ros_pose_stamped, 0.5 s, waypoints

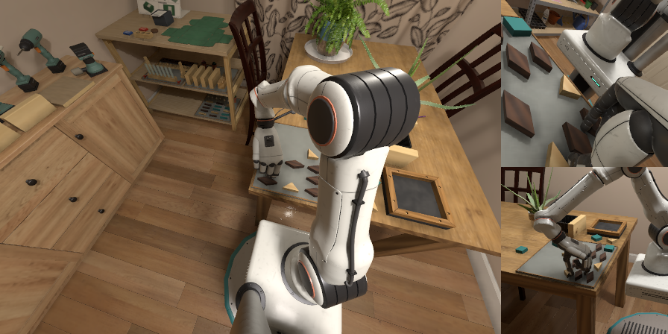R 399 196 34, -1 -1 -100, -92 -39 1, 23, tips 21 35 177, 22 98 178, 9 62 106, -14 57 94, -30 56 85. Base. Camera 7 176 668, 50 14 -85, 27 -96 0
pose: {position: {x: 0.3991, y: 0.1955, z: 0.0340}, orientation: {x: 0.833, y: -0.553, z: -0.001, w: 0.004}}
gripper: {position: 0.0228}
thumb: {thumb_x: 0.0213, thumb_y: 0.0355, thumb_z: 0.1765}
index: {index_x: 0.0216, index_y: 0.0976, index_z: 0.1779}
middle: {middle_x: 0.0089, middle_y: 0.0615, middle_z: 0.1059}
ring: {ring_x: -0.0141, ring_y: 0.0571, ring_z: 0.0937}
little: {little_x: -0.0303, little_y: 0.0556, little_z: 0.0846}
base: {forward: 0.0000, left: 0.0000, turn_left: 0.000}

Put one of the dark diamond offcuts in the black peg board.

pose: {position: {x: 0.3991, y: 0.1955, z: 0.0320}, orientation: {x: 0.833, y: -0.553, z: -0.001, w: 0.002}}
gripper: {position: 0.0150}
thumb: {thumb_x: 0.0213, thumb_y: 0.0415, thumb_z: 0.1765}
index: {index_x: 0.0216, index_y: 0.0935, index_z: 0.1779}
middle: {middle_x: 0.0086, middle_y: 0.0622, middle_z: 0.1051}
ring: {ring_x: -0.0144, ring_y: 0.0576, ring_z: 0.0928}
little: {little_x: -0.0303, little_y: 0.0557, little_z: 0.0851}
